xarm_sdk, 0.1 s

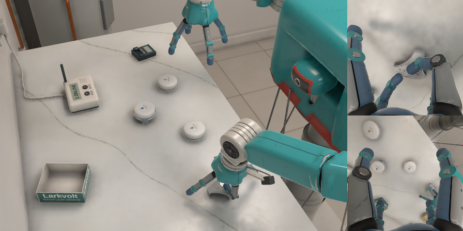R 399 -121 253, 0 0 -100, 0 100 0, 126, tips 0 -73 123, 72 0 123, 0 72 123, -72 0 123. L 432 141 20, 0 -23 -97, 1 97 -23, 15, tips 0 13 106, 86 0 116, 0 -15 109, -90 0 114. Camera 741 640 811, -24 -67 -70, -94 34 0
right.set_servo_cartesian([398.9, -121.1, 252.8, 180.0, 0.0, -180.0])
right.set_gripper_position(850)
right.move_thumb(0.0, -72.5, 123.2)
right.move_index(72.4, 0.0, 123.3)
right.move_middle(0.0, 72.4, 123.3)
right.move_ring(-72.4, 0.0, 123.3)
left.set_servo_cartesian([431.8, 140.9, 20.3, -166.7, 0.1, 179.5])
left.set_gripper_position(98)
left.move_thumb(0.0, 12.7, 105.8)
left.move_index(86.5, 0.0, 115.8)
left.move_middle(0.0, -15.3, 109.5)
left.move_ring(-90.1, 0.0, 113.8)

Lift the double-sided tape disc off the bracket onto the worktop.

right.set_servo_cartesian([400.4, -121.0, 252.5, 180.0, -0.1, -180.0])
left.set_servo_cartesian([430.4, 141.1, 6.7, -163.7, -0.5, 179.5])
left.set_gripper_position(93)
left.move_thumb(0.0, 14.1, 109.4)
left.move_middle(0.0, -11.9, 108.7)
left.move_ring(-90.4, 0.0, 113.8)
